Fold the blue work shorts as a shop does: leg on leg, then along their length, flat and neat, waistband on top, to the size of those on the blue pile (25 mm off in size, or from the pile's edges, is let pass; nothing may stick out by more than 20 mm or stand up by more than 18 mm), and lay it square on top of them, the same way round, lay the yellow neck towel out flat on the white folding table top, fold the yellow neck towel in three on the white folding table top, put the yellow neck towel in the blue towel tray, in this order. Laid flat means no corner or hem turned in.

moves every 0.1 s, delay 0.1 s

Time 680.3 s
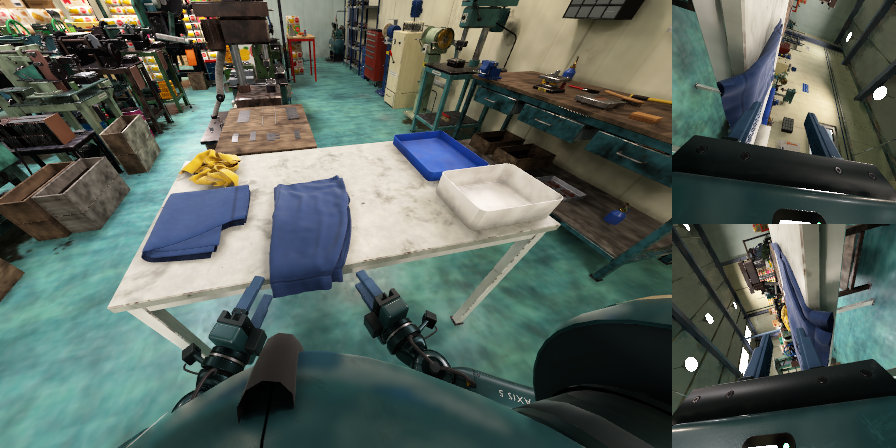C544 R514614323454509588502600491033e609596248 L462608315520502598497400503061e393597213 E488544

L487508492496492502500
L492505495498495501500
L497502498
hold
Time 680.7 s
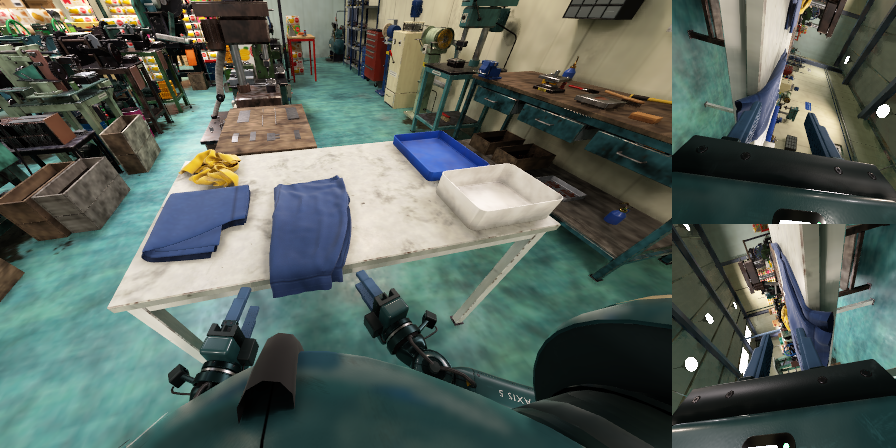C544 R514614323454509588502600491033e609596248 L454613310505508600499400508061e394597209 E488544

hold
R491508499503500501515 L505508503503500501506
R483517499506500502531 L510517506506500501513
R478523500508500502500 L513523508508500501500
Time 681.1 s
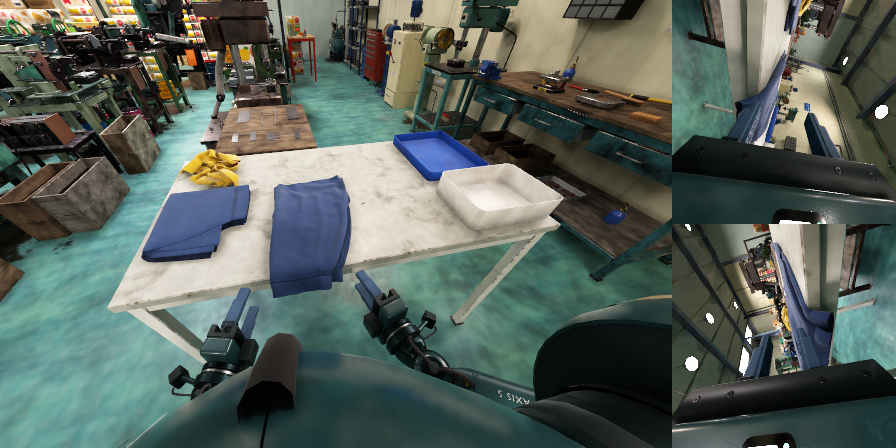C544 R513615323454507588502600493034e607598248 L454614311504507600499400507064e395598209 E488544

R477523500508500501537 L513523508508500502507
R477522500508500501500 L513523508508500502500
R479520501507500502500 L513522508507500502500
R481518503507500502500 L514520510506500502500
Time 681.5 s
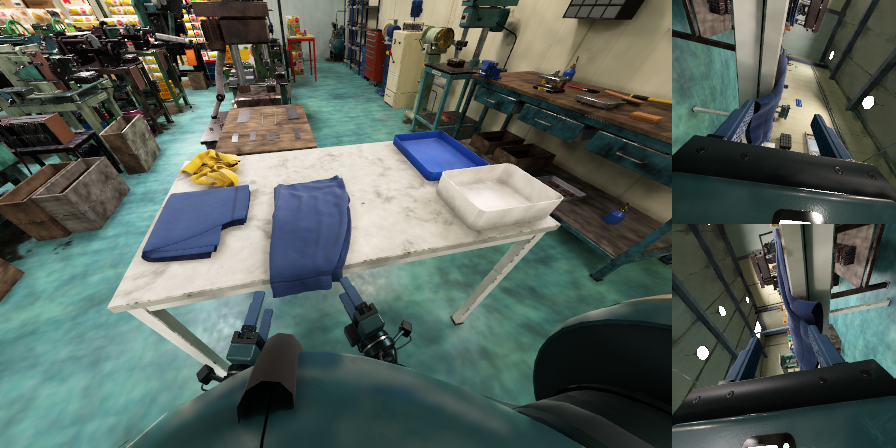C544 R505623322454498589500600503065e596606248 L459622314504497600502400497080e403605212 E488544

R483516505506500501500 L513517511506500501500
R485513507506500501500 L511513512506501501500
R488509508505500501500 L508509512505501501500
R491505510504499501500 L504503513504500501500
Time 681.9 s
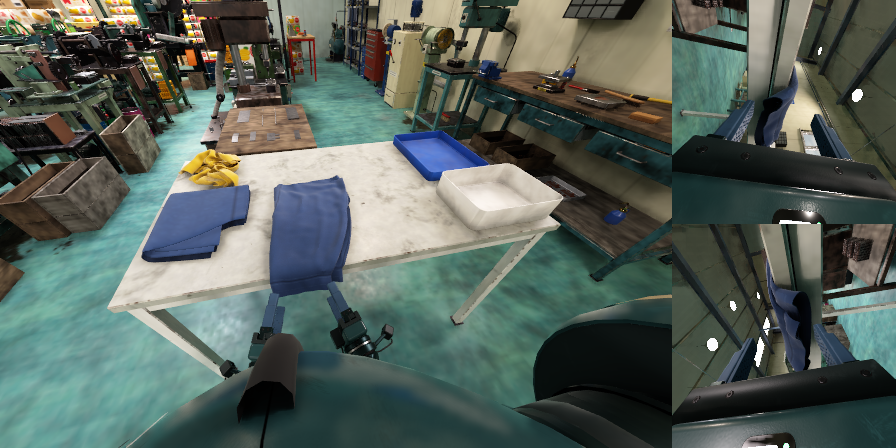C544 R497630324455488588497599513080e587611252 L465630318504487599503401487080e410609219 E488544

R493501513503500500500 L500499514503500501500
R494498515502500500500 L498498515502500501500
R495497515502500500500 L498498516502500500500
R496498514502500500500 L499498515502500500500
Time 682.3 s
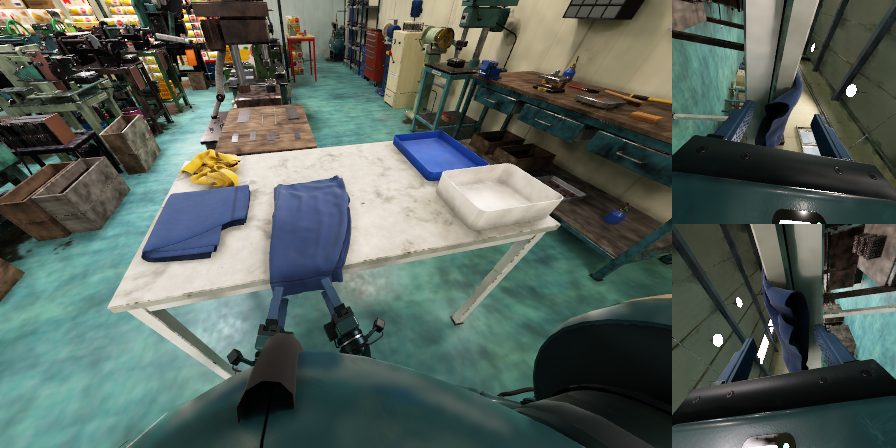C544 R493632329454481587496598519080e582612256 L466631324505481598505402481080e413611224 E488544

R496498512502500501500 L499497513502500501500
R498498507 L499498508
hold
hold
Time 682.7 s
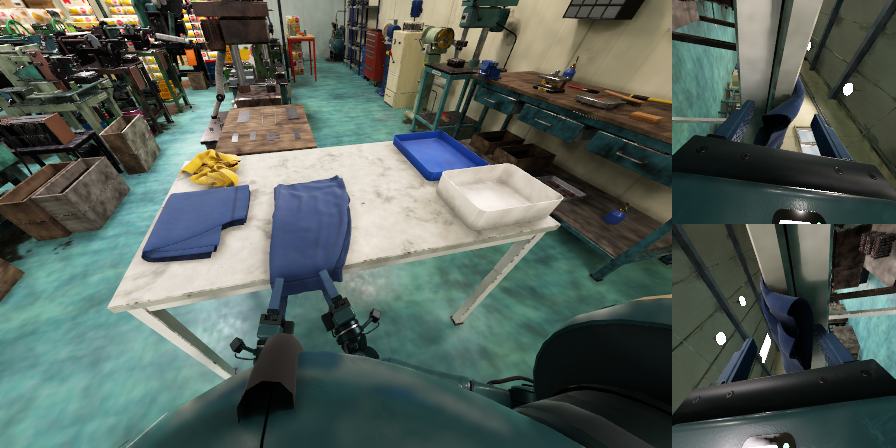C544 R491631334455479586495598521080e580612260 L465630329505478597506403478080e414611228 E488544

hold
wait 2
R501499498500500500495 L500499497500500500495
R502498496500500500489 L500498495500500500489
R502496495 L501496494
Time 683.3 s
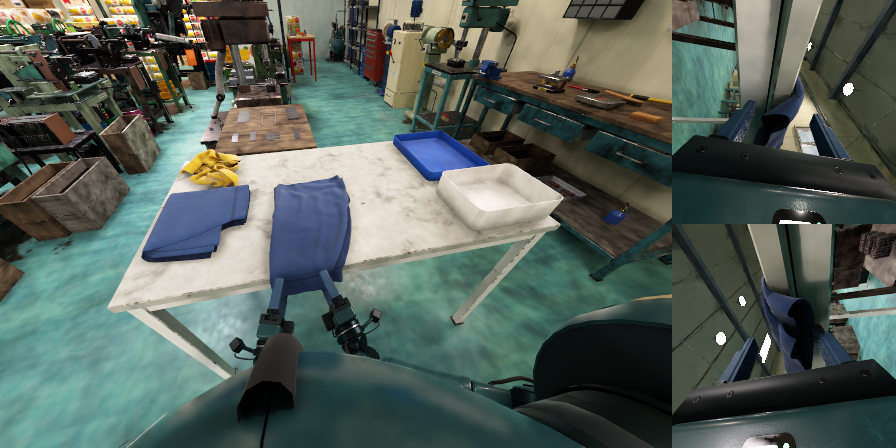C544 R492630334455479587495598521076e580612259 L465630329505478598506403478077e414611227 E488544

R501496494500500500495 L502495494500500500495
R501496495 L501496494
R501496496500500500494 L501497495500500500494
R500496499 L500496498
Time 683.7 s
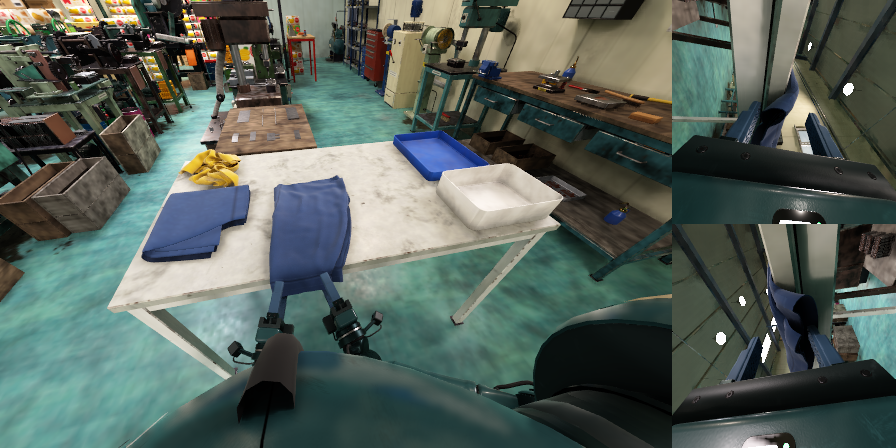C544 R492629332455479587495598521059e582612258 L466628326505479598506403478060e413611225 E488544

R499496500500500500494 L500496500500500500494
R499496501 L500496501
R500496501499500499495 L500496502499500500495
R500497502 L500496502
